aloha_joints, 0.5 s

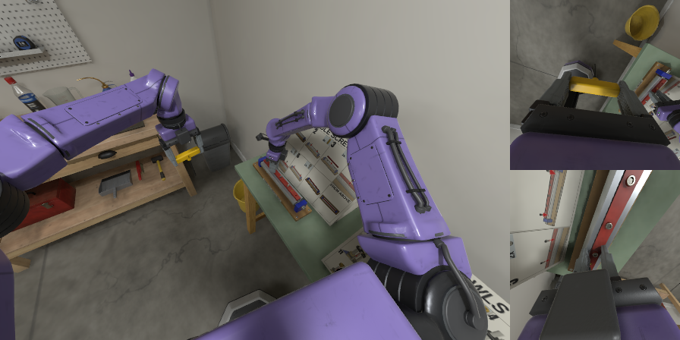R joints 120 14 8 76 -6 -53 158, 588 -291 86, 0 0 -100, -67 74 0, 24. L joints 116 9 66 64 89 103 36, 583 39 286, 0 1 -100, 36 -93 0, 83. Torso joints 837. Base. Camera 123 -27 689, 61 -22 -76, -35 -94 0
[2.021, 0.163, 1.144, 1.109, 1.556, 1.796, 0.633, 0.88, 2.095, 0.239, 0.147, 1.329, -0.102, -0.929, 2.765, 0.25, 0.837, 0.000, 0.000, 0.000]

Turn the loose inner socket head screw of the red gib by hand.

[2.023, 0.166, 1.144, 1.115, 1.556, 1.795, 0.636, 0.78, 2.177, 0.251, 0.154, 1.391, -0.113, -0.962, 2.713, 0.24, 0.837, 0.000, 0.000, 0.000]
